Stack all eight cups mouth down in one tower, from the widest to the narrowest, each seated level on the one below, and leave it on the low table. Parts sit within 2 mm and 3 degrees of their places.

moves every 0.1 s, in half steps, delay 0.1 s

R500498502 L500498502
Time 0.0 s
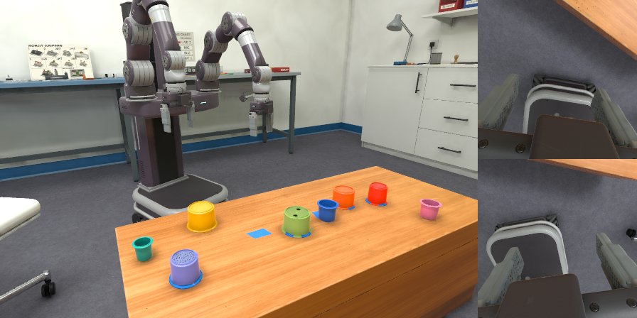C518 R445553506500600500432500426094e421436533 L522567542500600500432500427094e495457580

B504500495
B514501483
R500500498 L500500498 B527503466
B540503450
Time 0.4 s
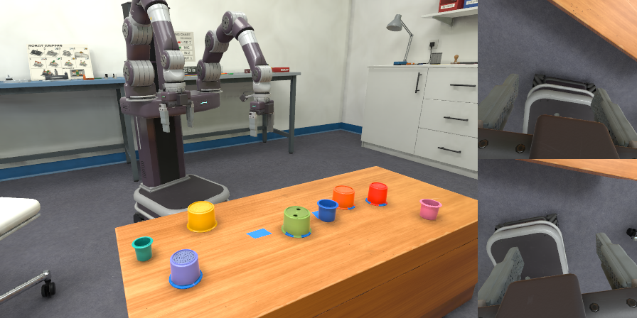C518 R444552502500600500429500430094e422436530 L522566534500600500429500430094e498457573

B549503438
B555503431
B556503429
R499498502 B555503432
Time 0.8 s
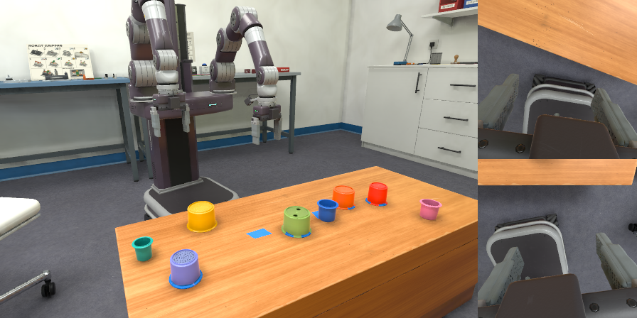C518 R441553484500600500417500445094e424436516 L524567500500600500417500445094e507457543

B548503439
B538503451
B526502467
B513501485
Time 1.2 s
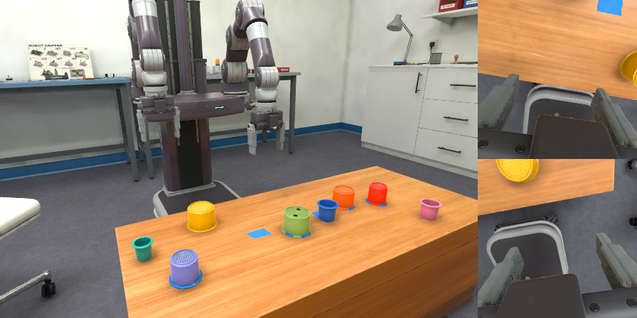C518 R435553471500600500410500457094e423435505 L520567475500600501410500457094e509457521

hold
hold
hold
hold
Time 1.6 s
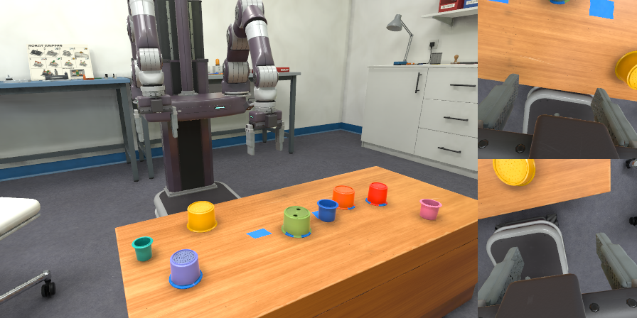C518 R435553471500600500409500458094e423435505 L519567474500600500409500458094e509457519

hold
hold
hold
R500502502 L500502502
R500510502e500512498 L500510502e500512500
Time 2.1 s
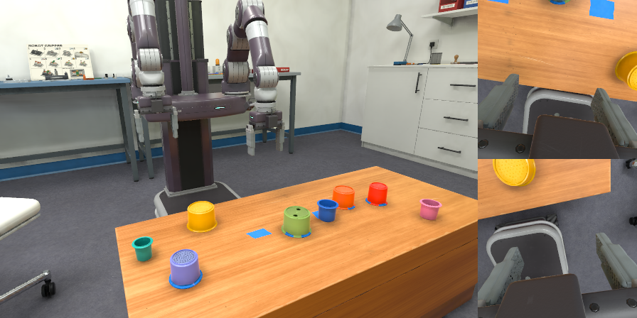C518 R435553471500600500409500458094e423436504 L520567474500600500409500458094e510457519

R500522500e500526500 L500522500e500526500
R498536500e500540500 L500536500e500540500
R500546502e501546496 L498548500e501548498
R500554502e504550491 L499554502e501552496
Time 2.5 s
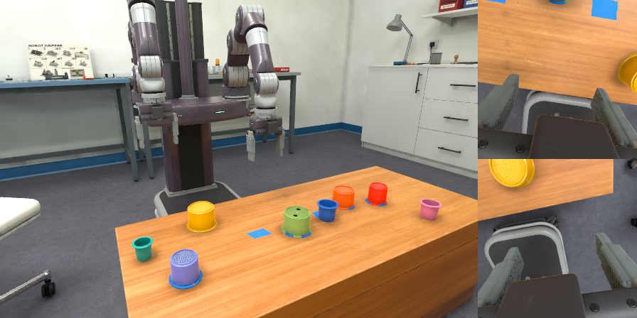C518 R435560471500600500409500458094e423443504 L519574474500600500409500458094e510465519

R500548502e503548495 L500548502e501548496
R499542502e500544500 L500542502e502544500
R500540502e500544500 L500540502e500542500
R500542500e500544500 L500540500e500544500
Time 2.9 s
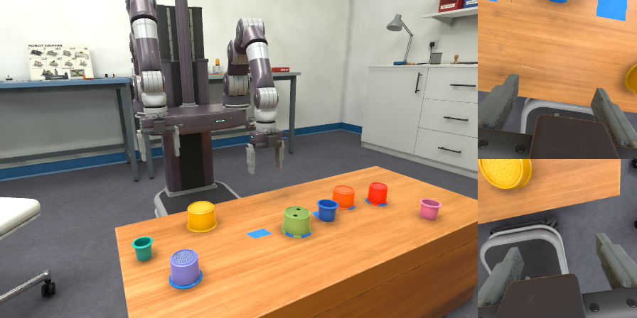C518 R435570471500600500409500458094e424452503 L519584474500600500409500458094e510474519

R500544500e500546498 L500544500e500546500
R498542500e500544500 L500542502e500544500
R500540502e500542500 L500540502e500542500
R500538502e500542500 L500538502e500542500
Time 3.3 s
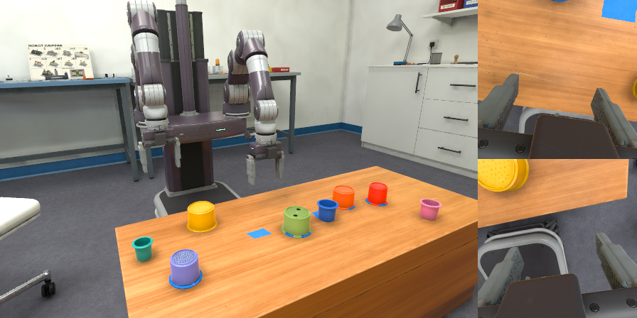C518 R435580471500600500409500458094e424462503 L520594474500600500409500458094e510483519

R500540502e500542500 L498540500e500544500
R499540502e499542502 L498538500e500542500
R500532500e498538507 L500532500e499538502
R500516500e498526509 L500518502e499526504
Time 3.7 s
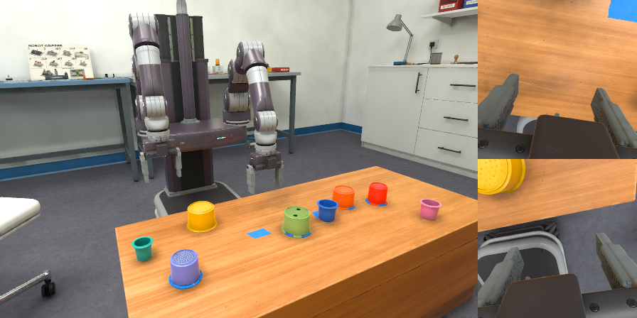C518 R435588471500600500409500458094e423470504 L519602474500600500409500458094e510492519

hold
hold
hold
hold
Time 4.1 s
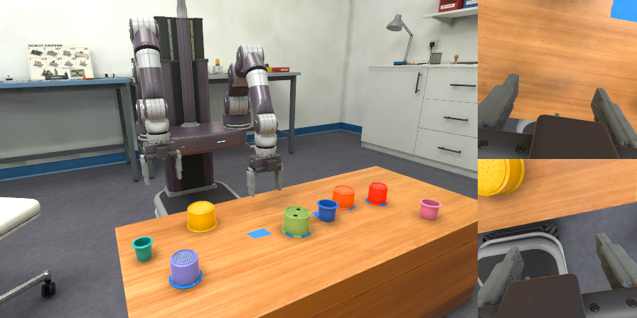C518 R435588471500600500409500458094e423471505 L519602474500600500409500458094e510493519

hold
R524504488498494499500 L511484512500496500500
R553510472493488498500 L524470529500492500500
R584514464488482495500 L545474555500486500500
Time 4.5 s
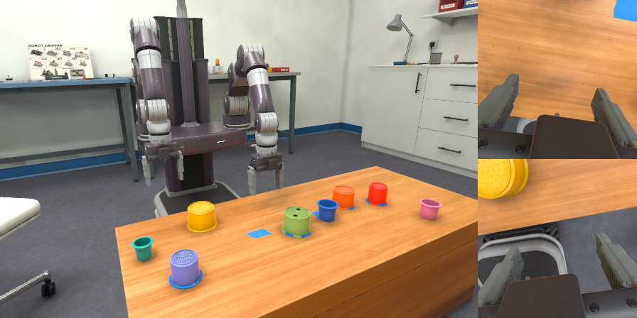C518 R440589468501600498411500454094e426473503 L522599477500600500411500455094e511490522

R607516465483476492500 L561488579500478500500
R622514467483474488500 L563498595500474500500
R625510472482474486500 L554500598500474500500
R626504474482476486500 L537498579502480500500
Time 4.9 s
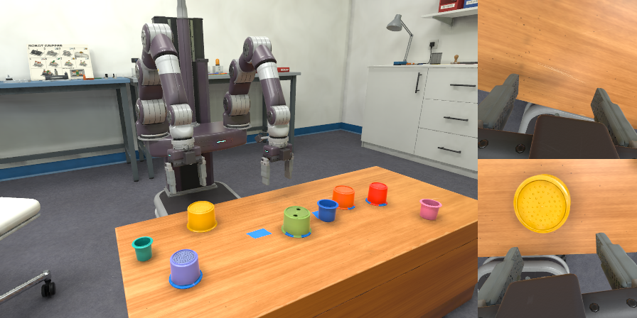C518 R463593461508599488420499440094e437478500 L534598494499600499419499441094e518484532

R628500476482478486500 L521496557502486500500
R629502480483480484500 L508496531502492500500
R630504484485482483500
R630506484487484483500 L500498502
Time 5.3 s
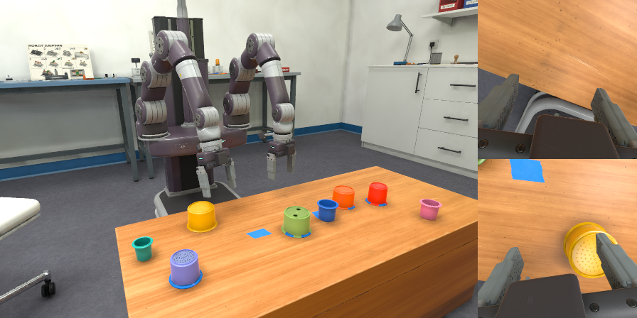C518 R489594456519596479430498429094e449484500 L537598502499600500423499436094e519482536

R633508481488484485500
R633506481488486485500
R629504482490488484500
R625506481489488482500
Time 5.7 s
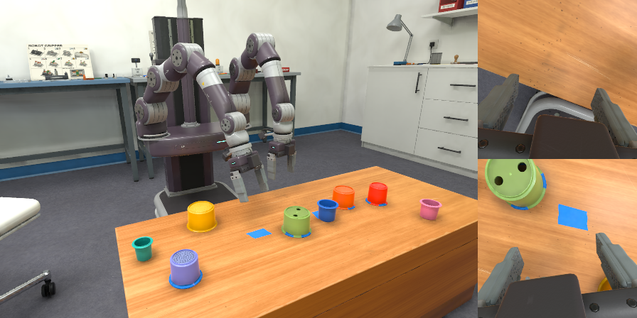C518 R516596451530592474437499423094e460495499 L537598502500600500423500436094e519482536

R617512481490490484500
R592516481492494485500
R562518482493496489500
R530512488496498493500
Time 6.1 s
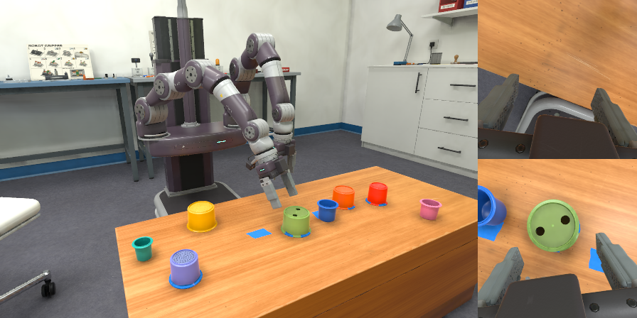C518 R535599447538588471440500420094e469507497 L537598502500600500423500436094e519482536

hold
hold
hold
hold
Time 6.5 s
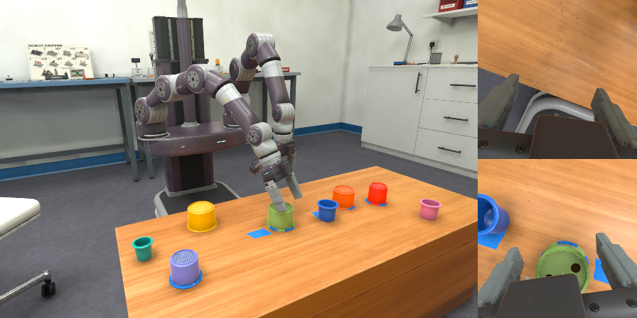C518 R537600446540587471441500420094e469508497 L537598502499600500423500436094e519482536

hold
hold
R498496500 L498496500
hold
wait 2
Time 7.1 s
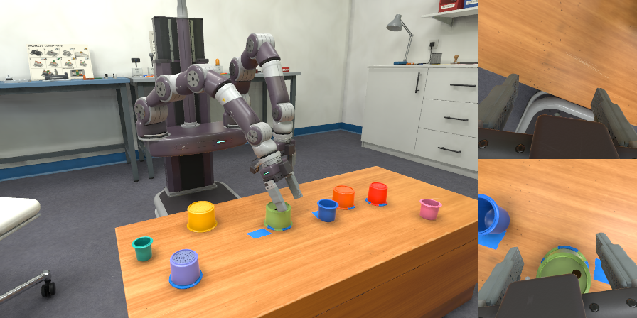C518 R537600446540587471441500420094e469508497 L537598502499600500423500436094e519482536

R492484508 L505486511500496500500
R480472518500500498500 L512476524500492500500
R455474534 L522476548500484500500
R435490545 L529484567502478500500
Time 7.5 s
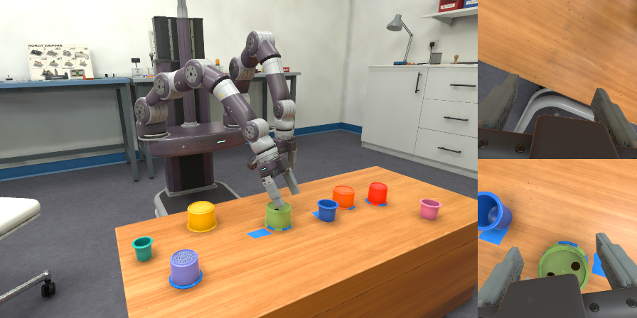C518 R532596450541586470441500420094e466501499 L540594507499600500427499431094e520479540

R440506540 L530490579502474500500
R461518526 L526492578501476498500
R481518513 L520494563500480498500
L513496544502486500500
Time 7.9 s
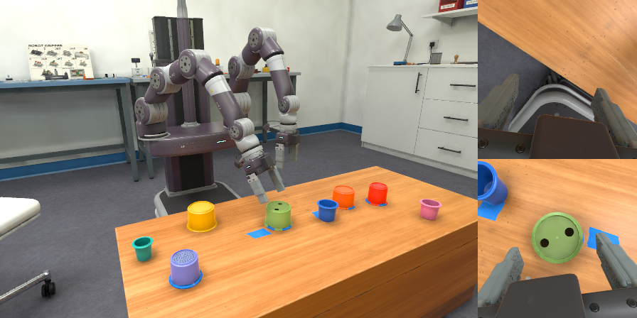C518 R524598456541586470441500420094e463497501 L546593521500600499440499420094e522475549

L506496523502492500500
hold
L500498502
hold
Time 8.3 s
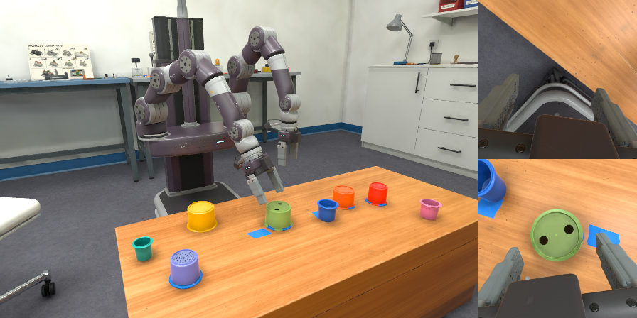C518 R524599456541586470441500420094e463497501 L547593524500600500443500418094e523475550

R500502500
R509524494
R517546487498500500500
R523556484
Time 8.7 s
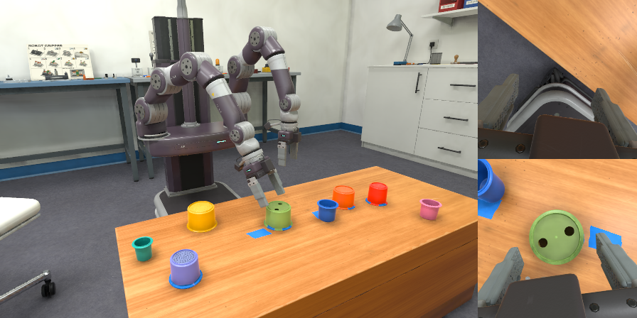C518 R525604455540587470441500419094e465502499 L547593524500600500443500418094e523475550

R523552486
R518538491
R511526495
R506512499
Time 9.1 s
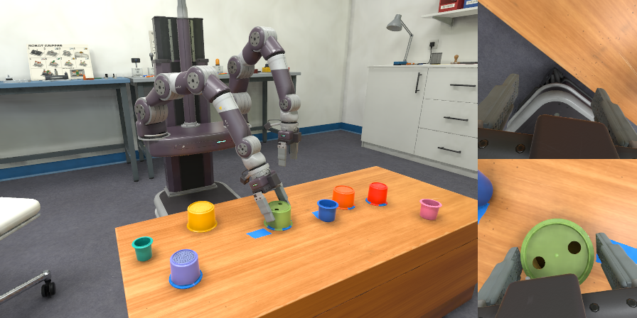C518 R529613453540587470441500420094e469510497 L547593524500600500443500418094e523475550

R502506500
hold
hold
R500498500500500500479
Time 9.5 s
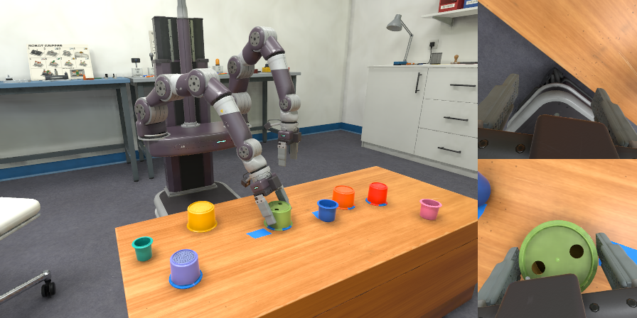C518 R530614452540586470441500420094e469512497 L547593524500600500443500418094e523475550

hold
hold
hold
R498494500
R496480501
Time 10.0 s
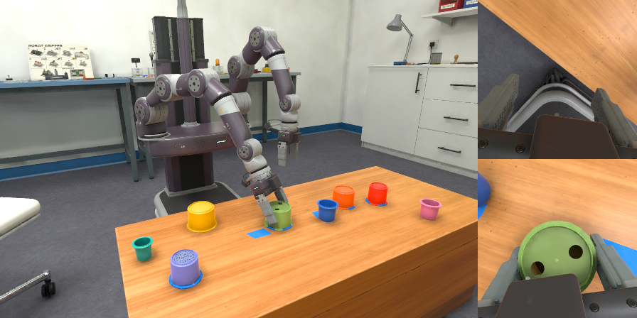C518 R530614452540587470441500419081e469511497 L547593524500600500443500418094e523475550

R496462501
R496438501
R494422501
R494418501
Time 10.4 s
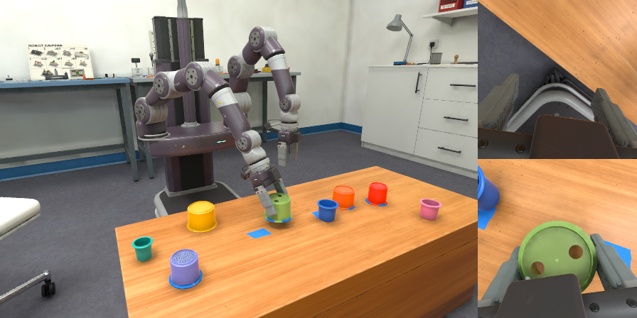C518 R529602452540586470441500420081e466503499 L547593524500600500443500418094e523475550

R496428501
R498456500
R498480500
hold
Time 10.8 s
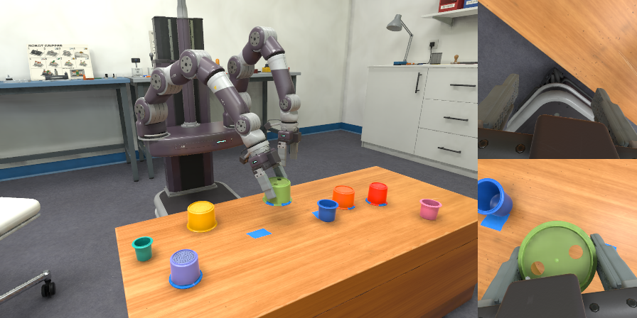C518 R529593453540587470441500419081e464497501 L547593524500600500443500418094e523475550

hold
R485480498500502500500
R466462494500504500500
R431456489500510500500
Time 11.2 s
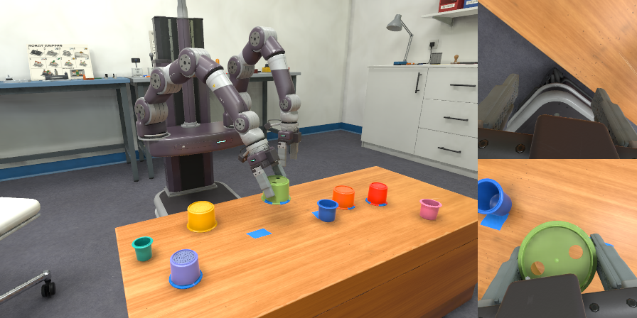C518 R525589452540586469440500420081e461493501 L547593524500600500443500418094e523475550

R402468481500516500500
R384480482500518500500
R378492483500520502500
R375504488500522502500e449464494 Le498500500
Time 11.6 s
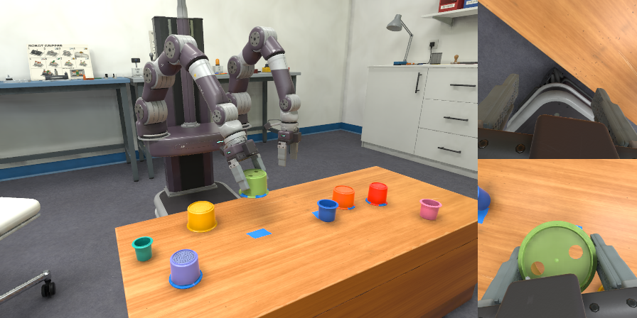C518 R504585449537586464431500428081e449484502 L547593524500600500443500418094e523475550

R374512493502522501500e454470489 Le496500501
R382518499500520500500e456480490
R392524505500518502500e461490491
R409526509500514502500e471498491
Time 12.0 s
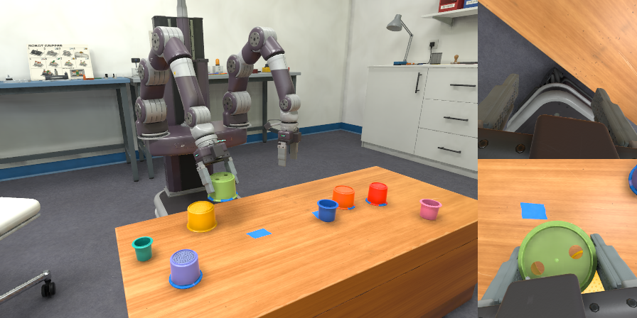C518 R481588449531586460421500438081e441479501 L547593524500600500443500418094e523475551

R431524511500512502500e481502490
R451524508500510500500e489506490
R465524507500508500500e495510489
R479520505e503510487
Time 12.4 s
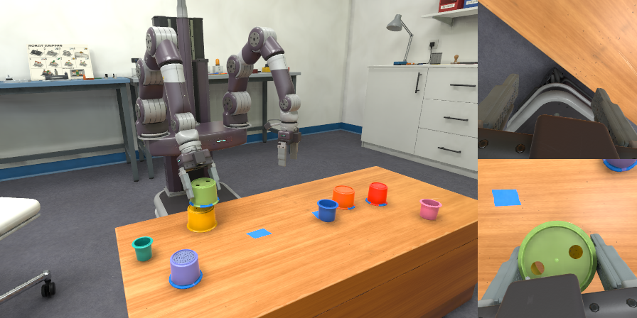C518 R470594451528586458417500444081e438480499 L547593524500600500443500418094e523476551

R489514505
R495508503
hold
hold
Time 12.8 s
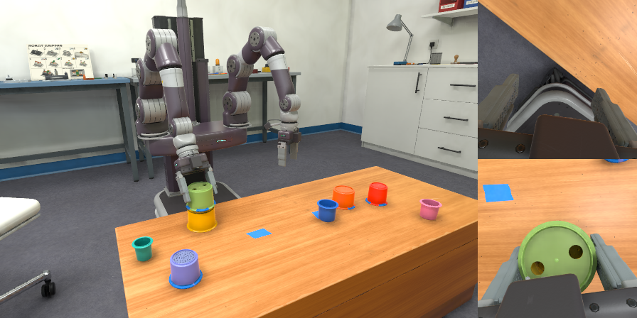C518 R468596452528586458417500445081e438481497 L547593524500600500443500418094e523475551

hold
R499500502
hold
R499502502
R499504502
R499504502
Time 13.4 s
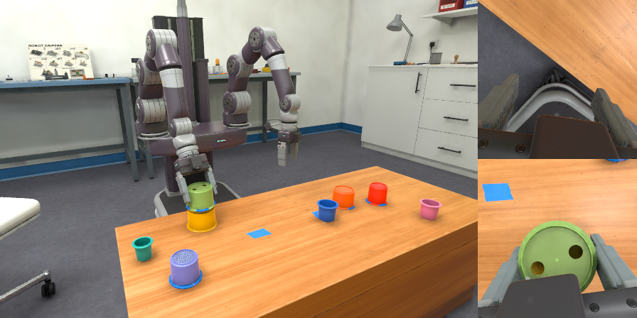C518 R468596452528586458417500445081e438482497 L547593524500600500443500418094e523475551

R500504502
R500504502
R500504500
R498502500
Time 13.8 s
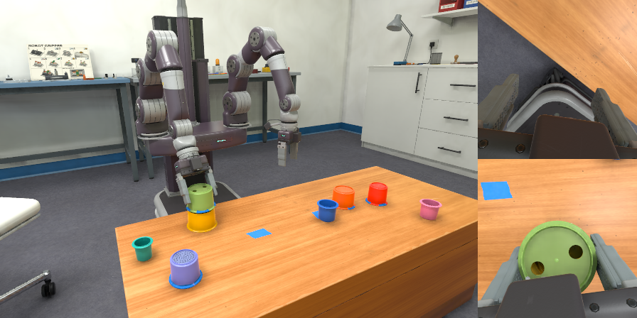C518 R468598452528586458417500445081e439483496 L547593524500600500443500418094e523475551

hold
hold
hold
R500498502500502500514
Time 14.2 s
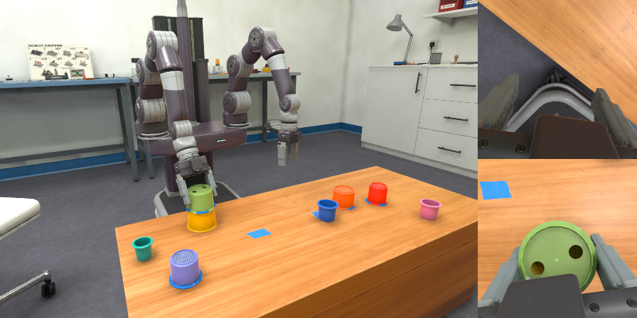C518 R468598452528586458417500445081e439483496 L547593524500600500443500418094e523475551

hold
R500498500500500500500
hold
R497492505 L508502492498502499500
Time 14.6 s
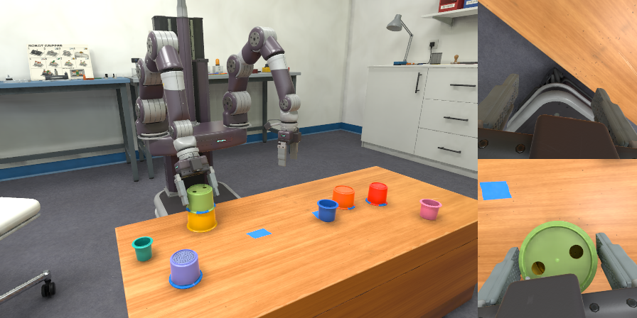C518 R468598452528587458416500445094e439483496 L547593524500600500443500418094e523475551

R493478514 L523506478495504495500
R489460521 L544512460491506490500
R484444527 L566514442485510483500
R470434520500504500500 L579512428482512480500
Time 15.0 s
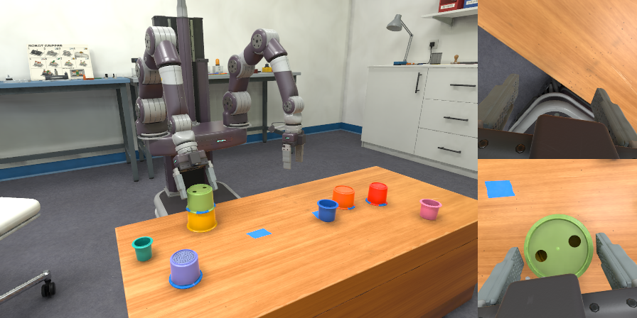C518 R466591456528586458416500445094e435477502 L555595516506600494439499421094e526479547

R452428504500512500500 L582508424483512482500
R429442479500522500500 L582504424485512483500
R409468451500530500500 L582506426487510483500
R395492434502536501500 L584508425488508485500
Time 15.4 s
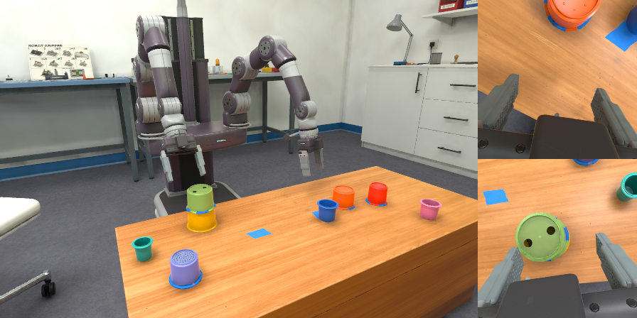C518 R453580453522586454410501457094e425469509 L572597500516597483433499426094e533486541

R388504431500538502500 L582508426490508486500
R383506437499538502500 L571508437491508488500
R380504442498538500500 L550510454493506489500
R391500451500532500500 L530506474494504493500
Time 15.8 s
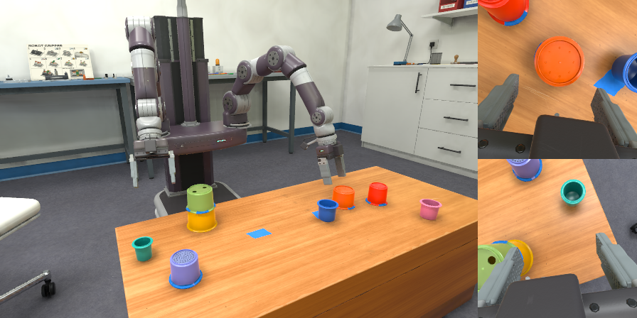C518 R431580440510586451402501482094e418471503 L586600487522595477429500430094e540495535

R410498469500524502500 L512502489
R438496485499516502500
R467496494 L499500502500500498500
hold
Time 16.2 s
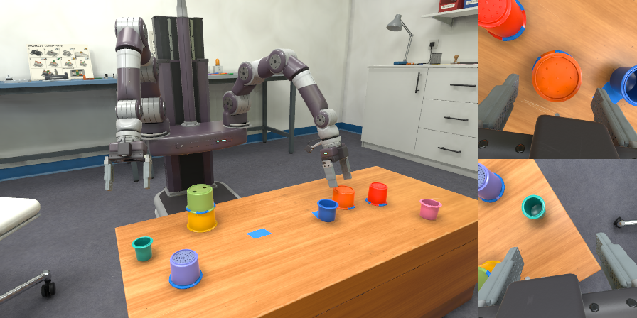C518 R418580436504586450400500493094e413471502 L588600486524594476428500430094e540496535

R494500500500502500500
hold
hold
hold
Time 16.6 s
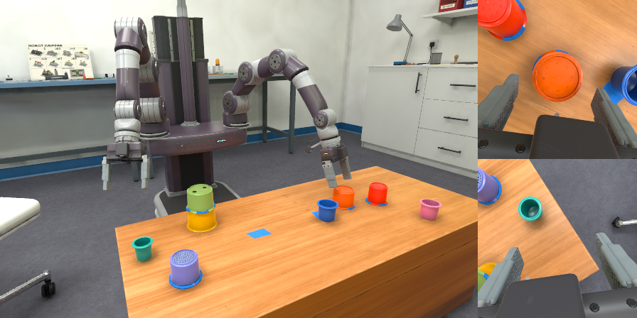C518 R418580436503587450400500494094e413471501 L588600486524594476428500430094e540496535

L507522494
L511546487498498500500
L513556486
L514548490
